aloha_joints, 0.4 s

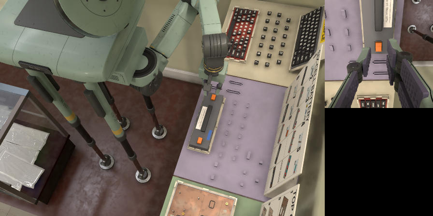R joints -71 112 49 125 45 107 21, 496 -6 953, -2 0 -100, -100 1 2, 24. Torso joints 496. Camera 654 -615 1991, -26 41 -87, 94 32 -12
[-1.246, 1.956, 0.848, 2.180, 0.791, 1.869, 0.372, 0.20, 0.496]

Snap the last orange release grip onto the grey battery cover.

[-1.201, 2.014, 0.823, 2.142, 0.766, 1.858, 0.336, 0.67, 0.496]
